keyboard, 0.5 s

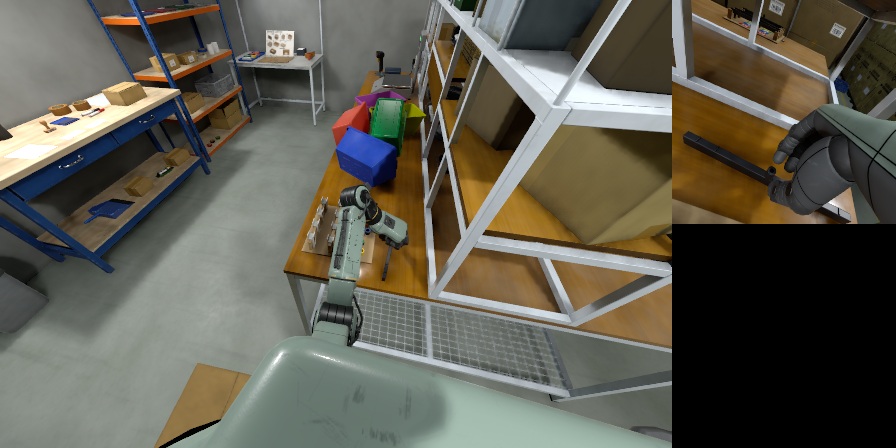R 190 662 527, 8 98 20, 94 -1 -33, 22, tips 20 36 148, 31 77 150, 8 77 150, -13 48 80. Base. Head -75 48. Camera 728, -1 74 67, 100 1 0

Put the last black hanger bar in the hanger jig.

> f3
